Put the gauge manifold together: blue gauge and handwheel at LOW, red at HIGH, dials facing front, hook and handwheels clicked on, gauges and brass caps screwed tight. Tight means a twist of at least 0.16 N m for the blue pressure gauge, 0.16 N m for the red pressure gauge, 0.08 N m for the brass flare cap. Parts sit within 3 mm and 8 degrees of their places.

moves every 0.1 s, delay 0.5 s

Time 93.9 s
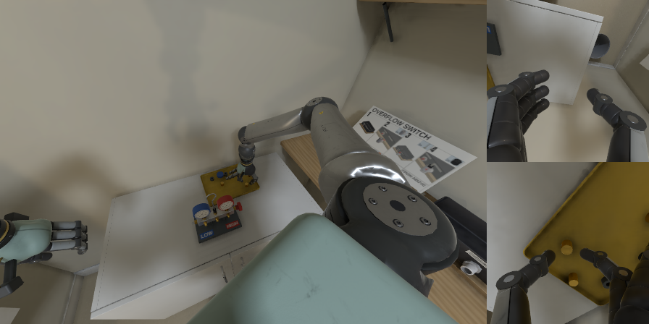C545 R506676386500600500405500532033t500474645i523603629m500524646r477601630e557559356 L389609283491598517412500452052t500536645i523466647m500466647r477466647e371523203 E460546

hold
hold
hold
R501498499
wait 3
R501500499t500503500m500498500
R501501499t500506500m500494500
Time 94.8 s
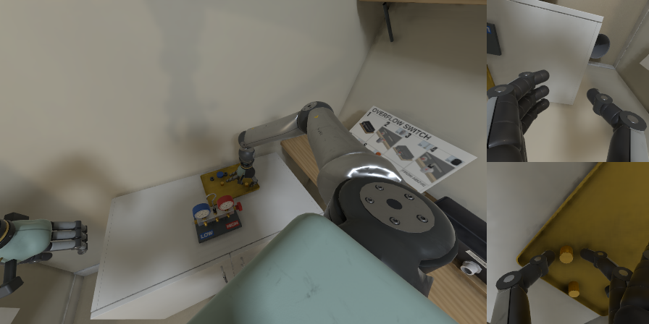C545 R506682386500600500405500532033t500474645i523603629m500524646r477601630e555562356 L389609283491598517412500452052t500536645i523466647m500466647r477466647e371523203 E460546

Rt500510500m500491500
R500499499500501500500t500503500m500499500
Rt500505499i500499501m500493498r500500499
R501498499500499500500t500501500i500499500m500500501r500501499
R501496499t500504500m500497501
R500492499i500501499m500498501
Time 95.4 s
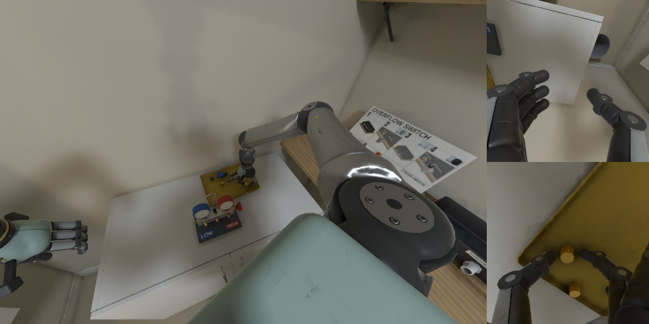C545 R506682386500600500405500532027t500477645i523603629m500521646r477601630e556563356 L389609283491598517412500452052t500536645i523466647m500466647r477466647e371523203 E460546

R500484499t500501500m500498500
R500479499t500506498i500502498m500489496r500501499
R500485499t500512495i500498502m500481491r500498502
R500494499t500515494i500494505m500477489r500494505
Rt500515494i500493505m500479490r500493506
